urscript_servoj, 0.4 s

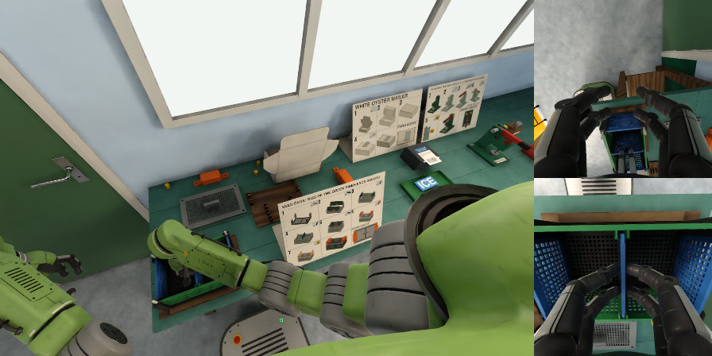R joints -49 7 24 69 138 124 96, 373 144 900, 0 1 -100, 0 100 1, 6, tips 19 -10 146, 18 11 147, -18 11 146, -18 -11 146. L joints 38 -14 69 58 119 149 -110, 406 454 1032, 0 0 -100, 98 -19 0, 34, tips 19 25 147, 18 -25 147, -18 -25 147, -18 25 147. Torso joints 841. Base. Head -20 53. Camera 102 -23 1679, 56 -21 -80, -34 -94 0
servoj([-0.8563, 0.1252, 0.4191, 1.2011, 2.4025, 2.1571, 1.6768]) # right
rq_move(244) # right
set_thumb([0.019, -0.010, 0.146]) # right
set_index([0.018, 0.011, 0.147]) # right
set_middle([-0.018, 0.011, 0.146]) # right
set_ring([-0.018, -0.011, 0.146]) # right
servoj([0.6661, -0.2452, 1.2073, 1.0130, 2.0744, 2.6016, -1.9203]) # left
rq_move(186) # left
set_thumb([0.019, 0.025, 0.147]) # left
set_index([0.018, -0.025, 0.147]) # left
set_middle([-0.018, -0.025, 0.147]) # left
set_ring([-0.018, 0.025, 0.147]) # left
set_torso([0.841])
set_base([0.000, 0.000, 0.0000])
set_head([-0.3498, 0.9315])

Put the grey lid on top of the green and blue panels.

servoj([-0.8567, 0.1243, 0.4197, 1.2018, 2.4016, 2.1576, 1.6767]) # right
rq_move(230) # right
set_thumb([0.019, -0.014, 0.146]) # right
set_index([0.018, 0.014, 0.147]) # right
set_middle([-0.018, 0.014, 0.146]) # right
set_ring([-0.018, -0.014, 0.146]) # right
servoj([0.6663, -0.2460, 1.2083, 1.0132, 2.0742, 2.6021, -1.9208]) # left
rq_move(185) # left
set_thumb([0.019, 0.026, 0.147]) # left
set_middle([-0.018, -0.025, 0.146]) # left
set_ring([-0.018, 0.026, 0.147]) # left
set_base([0.000, 0.000, 0.0001])
